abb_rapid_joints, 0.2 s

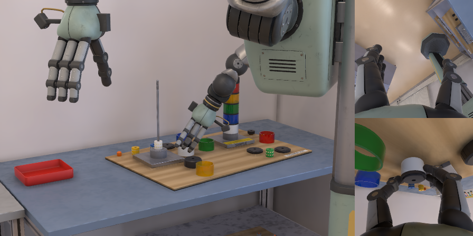R joints 82 79 -125 109 -16 -16 1, 493 -403 50, 50 16 -85, -26 97 3, 50, tips 0 -35 145, 23 28 146, 0 33 147, -23 95 135. L joints 14 130 -5 127 -72 37 -144, 338 445 406, 0 0 -100, 0 -100 0, 126, tips 0 76 145, 23 -74 147, 0 -74 147, -23 -74 147. Torso joints 794. Base. Camera -246 1357 608, 39 -89 -24, -92 -40 0
T_ROB_R: MoveAbsJ [81.5,79.5,-124.6,108.8,-16.2,-15.7,1.2], vmax, fine, tool0;
T_ROB_R: g_MoveTo 50.5;
T_ROB_R: Set_thumb [0.0,-35.3,144.9];
T_ROB_R: Set_index [23.0,27.7,146.3];
T_ROB_R: Set_middle [0.0,32.9,146.6];
T_ROB_R: Set_ring [-23.0,95.4,135.1];
T_ROB_L: MoveAbsJ [13.8,129.9,-5.4,127.1,-72.4,36.7,-143.9], vmax, fine, tool0;
T_ROB_L: g_MoveTo 126.1;
T_ROB_L: Set_thumb [0.0,75.7,144.9];
T_ROB_L: Set_index [23.0,-74.1,146.5];
T_ROB_L: Set_middle [0.0,-74.1,146.5];
T_ROB_L: Set_ring [-23.0,-74.1,146.5];
Set_torso [794.4];
Set_base [0.0,0.0,0.0];

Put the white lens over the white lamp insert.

T_ROB_R: MoveAbsJ [84.8,82.9,-121.9,112.4,-22.3,-16.1,2.0], vmax, fine, tool0;
T_ROB_R: g_MoveTo 35.8;
T_ROB_R: Set_thumb [0.0,-25.7,143.3];
T_ROB_R: Set_index [23.0,20.1,144.5];
T_ROB_R: Set_middle [0.0,25.2,145.5];
T_ROB_R: Set_ring [-23.0,88.4,140.1];
T_ROB_L: MoveAbsJ [14.0,129.9,-5.5,127.2,-72.4,36.7,-143.9], vmax, fine, tool0;
Set_base [-0.1,0.0,0.0];
